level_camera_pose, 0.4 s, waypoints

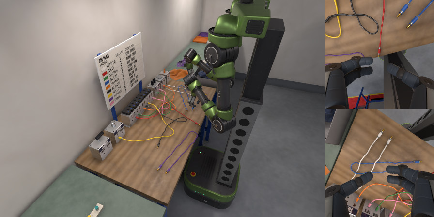R 221 770 1413, 17 98 2, 19 -1 -98, 26, tips 0 -22 129, 12 21 130, -12 21 130. L 217 811 1056, 2 99 -10, 75 5 66, 26, tips 0 22 129, 12 -21 131, -12 -21 131. Base. Camera 969, -2 62 78, 100 3 0
R555693603517598502519499402026t500500500i500500500m500500500 L554703514502599490575505566026t500500500i500500500m500500500 B500500500

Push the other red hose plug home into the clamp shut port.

R555692602517598503519499402026 L555703513502600490574505567026
